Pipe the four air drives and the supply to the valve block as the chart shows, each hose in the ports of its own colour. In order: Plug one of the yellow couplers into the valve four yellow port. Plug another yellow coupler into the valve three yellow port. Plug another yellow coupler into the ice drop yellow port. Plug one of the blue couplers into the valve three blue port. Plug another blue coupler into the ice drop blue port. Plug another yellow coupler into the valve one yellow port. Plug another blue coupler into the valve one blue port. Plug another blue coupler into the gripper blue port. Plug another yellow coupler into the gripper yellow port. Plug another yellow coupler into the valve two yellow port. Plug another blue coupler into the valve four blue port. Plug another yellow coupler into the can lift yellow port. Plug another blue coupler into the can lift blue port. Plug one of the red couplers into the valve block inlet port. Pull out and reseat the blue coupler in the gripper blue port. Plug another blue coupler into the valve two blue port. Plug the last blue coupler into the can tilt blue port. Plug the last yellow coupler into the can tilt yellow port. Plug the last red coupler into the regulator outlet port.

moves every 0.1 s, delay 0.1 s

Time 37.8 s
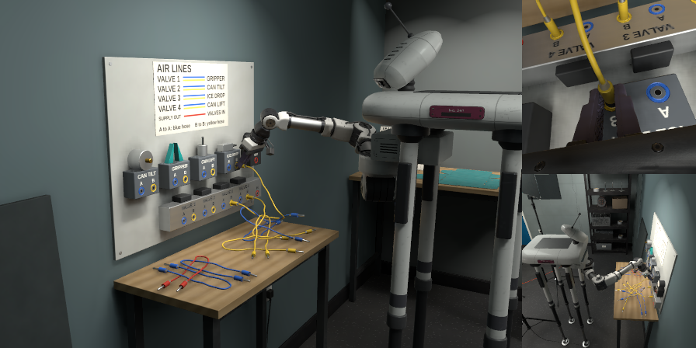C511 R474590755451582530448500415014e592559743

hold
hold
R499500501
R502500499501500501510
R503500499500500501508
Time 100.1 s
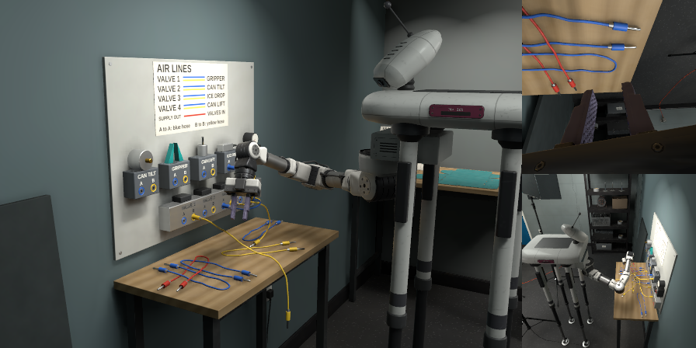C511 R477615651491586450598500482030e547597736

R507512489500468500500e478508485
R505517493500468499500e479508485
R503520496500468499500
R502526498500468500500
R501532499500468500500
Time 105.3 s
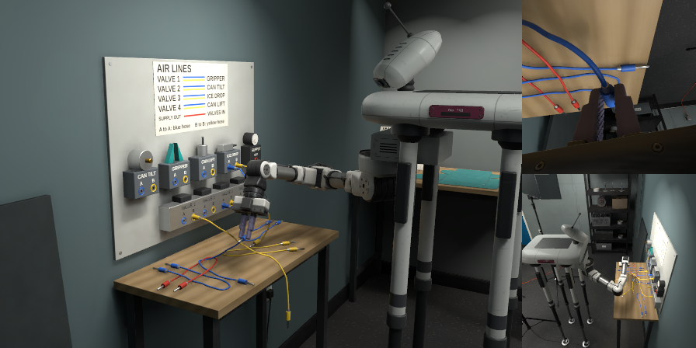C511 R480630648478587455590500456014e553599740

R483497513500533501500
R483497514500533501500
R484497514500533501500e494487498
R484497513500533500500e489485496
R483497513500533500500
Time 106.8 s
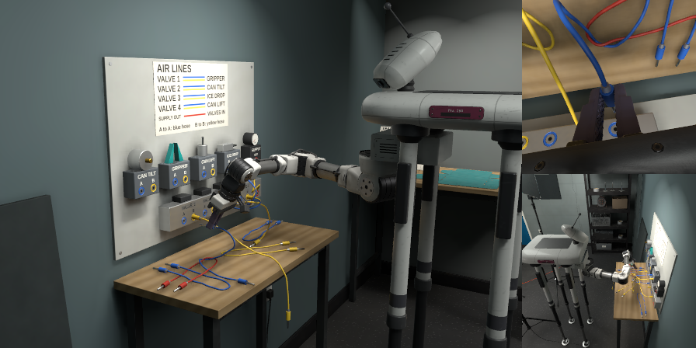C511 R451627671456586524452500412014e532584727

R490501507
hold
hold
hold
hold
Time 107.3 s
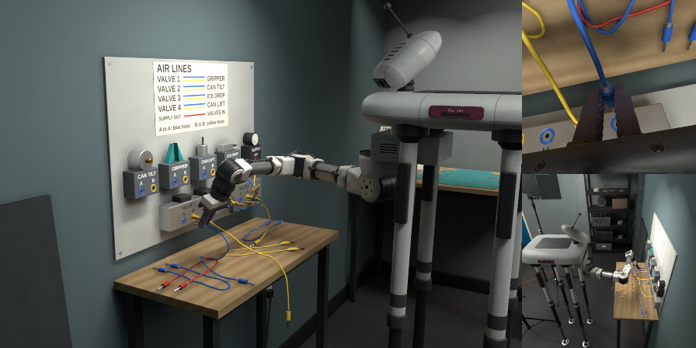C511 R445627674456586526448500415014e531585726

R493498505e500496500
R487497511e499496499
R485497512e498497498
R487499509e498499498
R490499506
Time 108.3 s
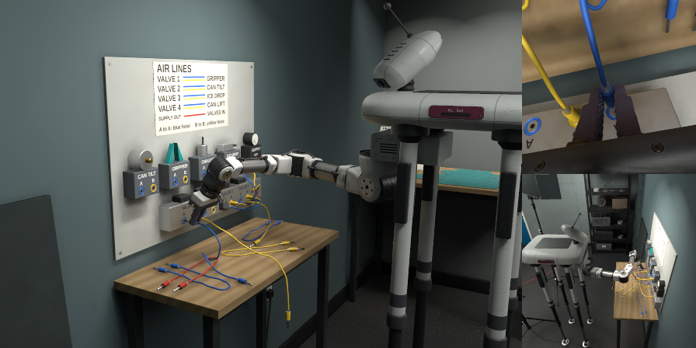C511 R436626680456586526448500415014e529584725

R492500505
R496501503
R499501502501500501500
hold
R500500501
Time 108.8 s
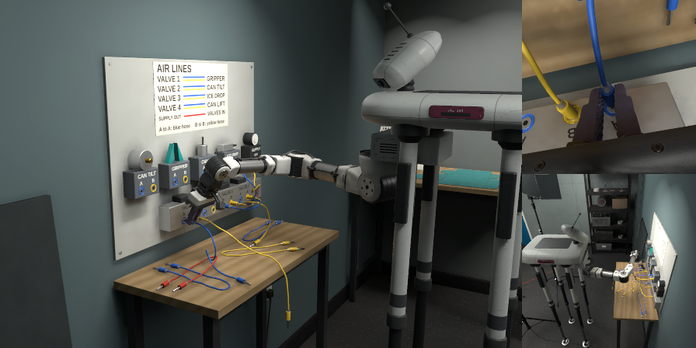C511 R434626682456586526448500414014e529584724

R499500501
R496500503
R492500505
R489500508
R486501509
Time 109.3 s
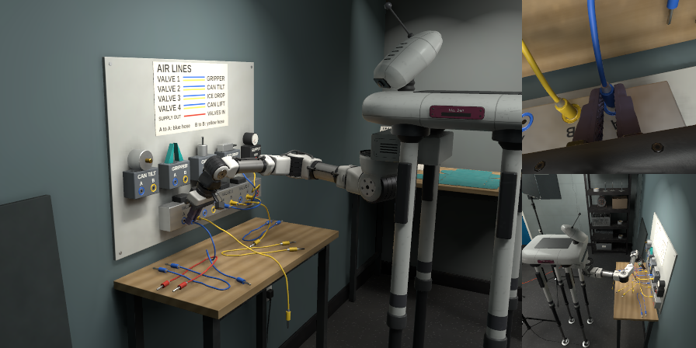C511 R433626682457586526448500414014e528584724

R488501508
hold
hold
hold
R497501503e500496500
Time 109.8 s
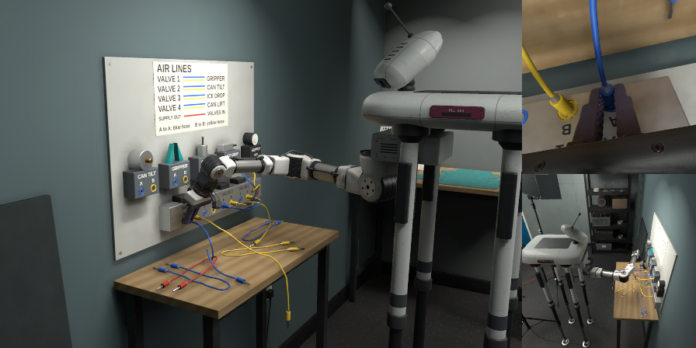C511 R431626684457586526448500414014e527584723

R500501501501500501513
hold
hold
hold
hold
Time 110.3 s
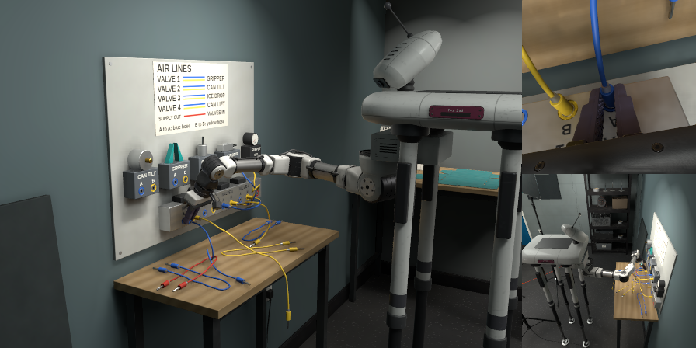C511 R431626684457586527448500414016e528583723

R500500500
hold
hold
hold
R504494498
R509486494
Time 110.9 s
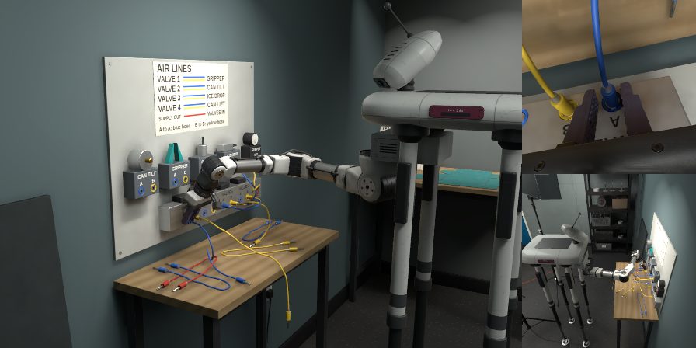C511 R431626684456586527448501414027e528583723

R518474489
R526465484
R533461479500497500500e510479506
R535464477500492500500e512480507
R531477477500483500500e516491512
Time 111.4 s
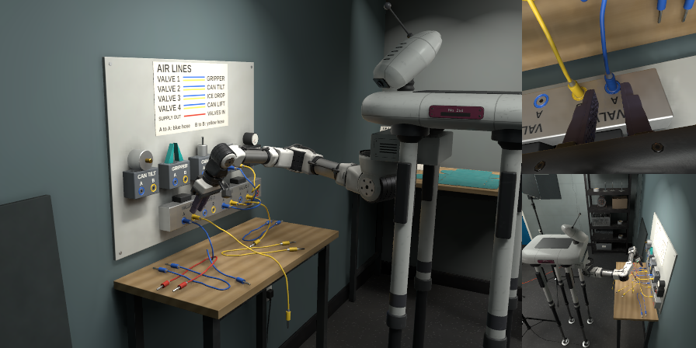C511 R441613678456586526450500414027e530577725

R526491477500476499500e517501514
R521503479499470499500
R518508480499468499500
R517510480500468499500
R517510480500468499500e513518510
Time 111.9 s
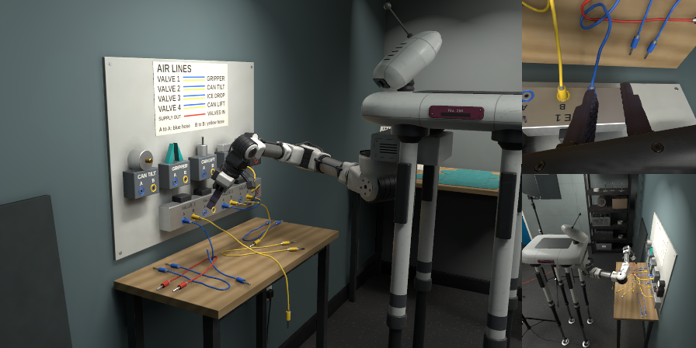C511 R453609667449586506488500401027e539579732

R517510480500468499500e513519510
R517510481499467499503
R517510480500467500500
R517510480500468500500e507517504
R517509480500468500500
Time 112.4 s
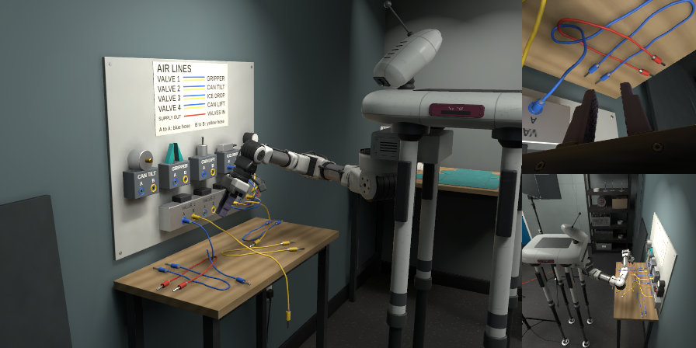C511 R462614657454586479543500410027e544589736

R517509480500467499500
R517509480500467499500
R517510480500467499500
R517510481500468500500
R517510481500468500500e489512492
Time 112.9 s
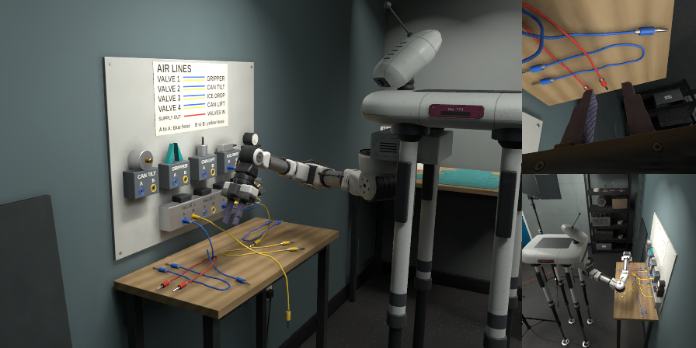C511 R470618647473586458584500446030e544597735

R517510480500468499500e486510490
R516510481500467499500e483509487
R514510481500467500500e481507485
R512511482500468500500
R506513483500469500500
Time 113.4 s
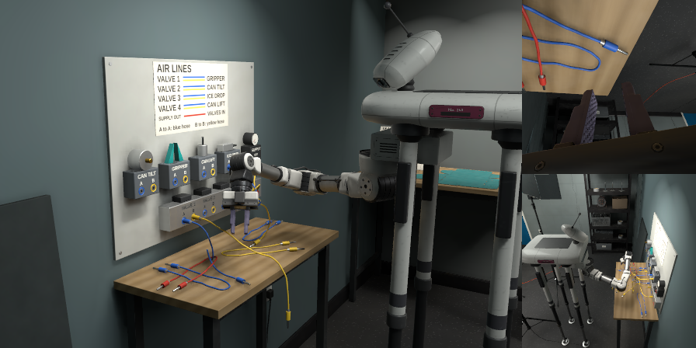C511 R478623637500586450600500500030e537602729

R500515485500470500500
R493516490501472500500
R489516495501476500500
R489524499500483500500e487505485
R493533500500490500500e495511491
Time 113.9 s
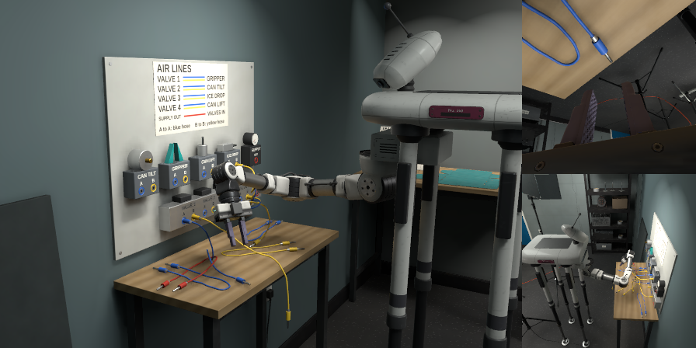C511 R478631631523587456588500547030e525605718

R496533501500495500500e500513496
R498524500
R500512500
R500504500
hold
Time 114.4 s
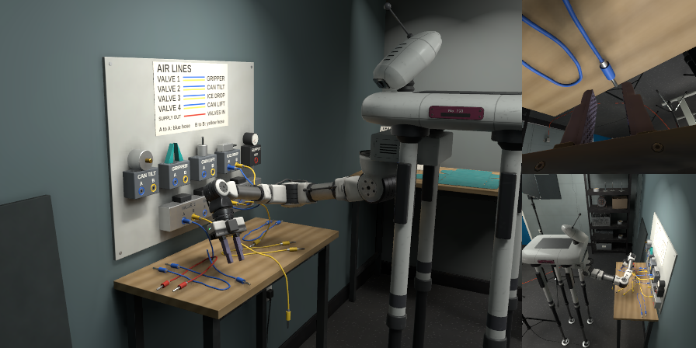C511 R476643631528587459583500556030e524610716

hold
hold
R502504498500501500500
R504509494500501500503
R506517489500501500500
R507523487500502500500
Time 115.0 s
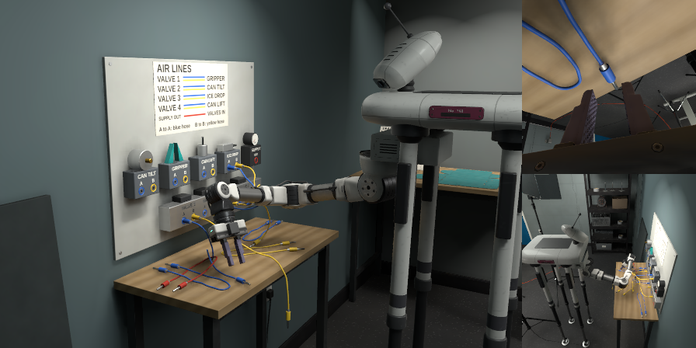C511 R476646630527587458583500555030e524611716

R506526489
R504524494e504510499
R502519497
R500514499
R500508500
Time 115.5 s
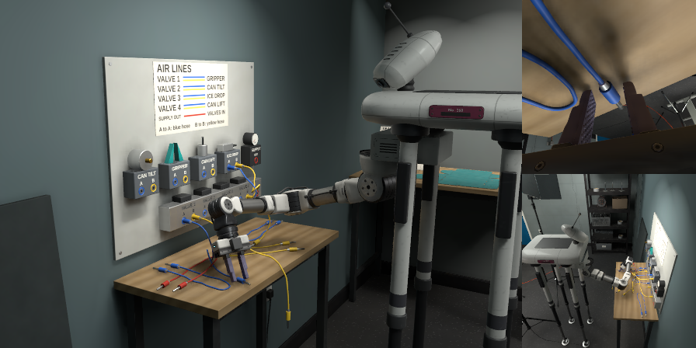C511 R479657626527587458584500554033e526617714

hold
R500505500500500500468
hold
hold
hold
hold
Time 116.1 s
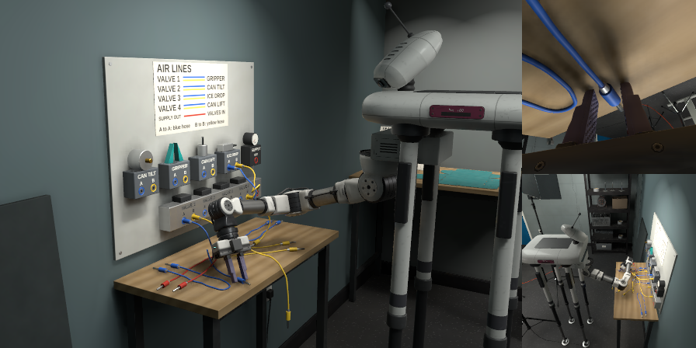C511 R479657626527587458584500554020e526618714

hold
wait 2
R499498500
R498489501
R497470503
R497454505e493474504
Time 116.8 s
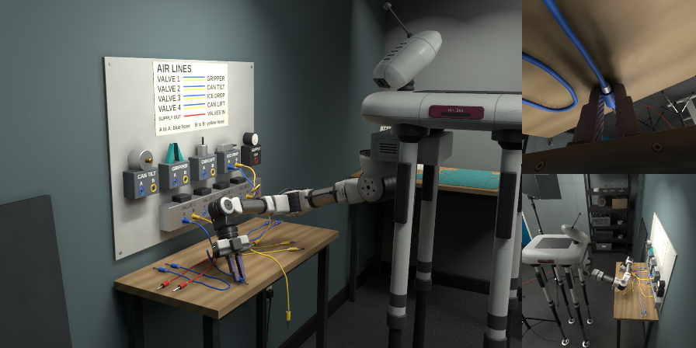C511 R478656626527587458584500554014e526617714

R496443506500501500500
R495440507500503500500
R493441509500509500500e498469507
R492447512500516500500
R491459513500523500500
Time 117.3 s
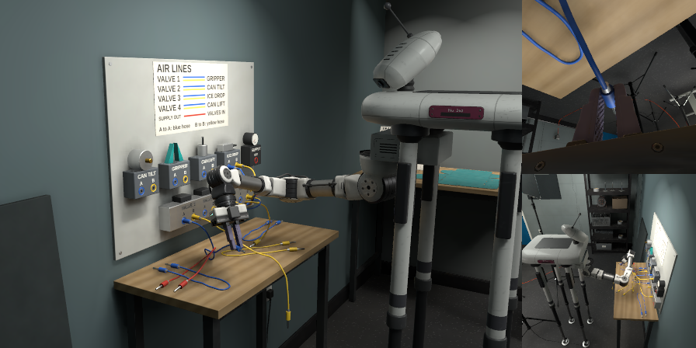C511 R476629629524587456587501549014e523604716

R490472512500528500500
R489482512500531500500e517489518
R489485512500532500500e518488518
R490486512500532500500e517488516
R490487512500531500500e515487514
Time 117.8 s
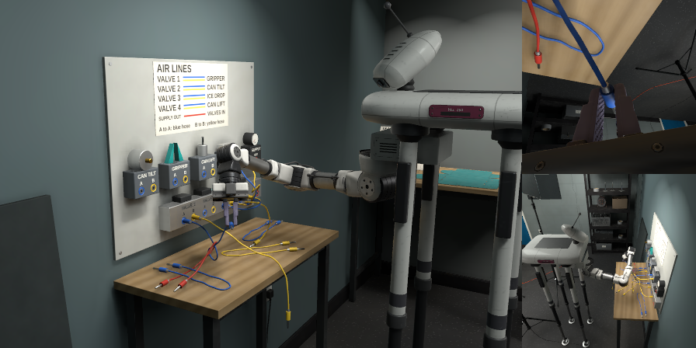C511 R471615636502587451600500504014e530595725

R489487512500531500500e513484514
R489487512500532500500e513481512
R490486512500532500500
R490487512501532500500
R489487512501531500500
